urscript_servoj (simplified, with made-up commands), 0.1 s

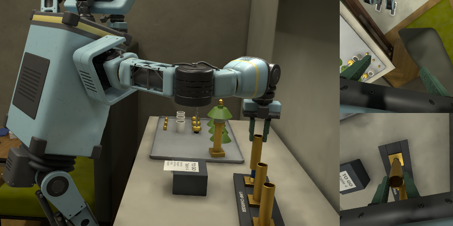R joints 130 90 -111 97 -90 91 -37, 379 -578 1006, 0 0 -100, 70 -72 0, 31. L joints 4 139 37 119 138 -79 47, 353 249 1213, 0 0 -100, 0 100 0, 110. Torso joints 470. Base. Camera -516 -1195 1382, 62 73 -28, 77 -64 4
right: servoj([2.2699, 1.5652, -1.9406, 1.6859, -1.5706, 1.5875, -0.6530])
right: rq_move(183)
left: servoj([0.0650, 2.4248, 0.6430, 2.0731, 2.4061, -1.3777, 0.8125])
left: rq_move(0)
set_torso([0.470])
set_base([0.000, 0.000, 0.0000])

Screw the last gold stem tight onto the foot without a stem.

right: servoj([2.2596, 1.5655, -1.9446, 1.6862, -1.5724, 1.5729, -0.6530])
right: rq_move(200)
set_base([0.000, 0.000, 0.0004])
